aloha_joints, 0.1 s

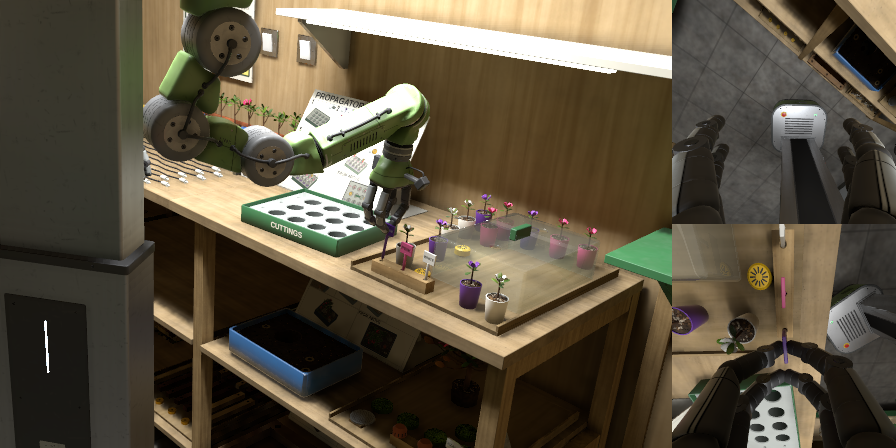R joints 55 -28 86 54 124 152 -80, 316 -486 955, 8 10 -99, -80 59 0, 0, tips 18 -5 147, 18 9 147, -18 5 145, -18 -5 146. L joints -13 -53 96 75 107 163 -150, 366 131 987, 0 0 -100, 0 -100 0, 126, tips 18 74 147, 18 -74 147, -18 -74 147, -18 74 147. Torso joints 742. Base. Camera -1182 -587 1473, 94 12 -33, 16 -98 8
[-0.227, -0.931, 1.677, 1.310, 1.859, 2.848, -2.626, 1.00, 0.018, 0.074, 0.147, 0.018, -0.074, 0.147, -0.018, -0.074, 0.147, -0.018, 0.074, 0.147, 0.968, -0.482, 1.501, 0.947, 2.159, 2.661, -1.394, 0.00, 0.018, -0.005, 0.147, 0.018, 0.009, 0.147, -0.018, 0.005, 0.145, -0.018, -0.005, 0.146, 0.742, 0.000, 0.000, 0.000]

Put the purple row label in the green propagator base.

[-0.227, -0.931, 1.678, 1.310, 1.859, 2.848, -2.627, 1.00, 0.018, 0.074, 0.147, 0.018, -0.074, 0.147, -0.018, -0.074, 0.147, -0.018, 0.074, 0.147, 0.914, -0.499, 1.577, 0.915, 2.104, 2.721, -1.390, 0.00, 0.018, 0.011, 0.138, 0.018, -0.017, 0.133, -0.018, -0.016, 0.133, -0.018, 0.017, 0.133, 0.741, 0.000, 0.000, 0.000]
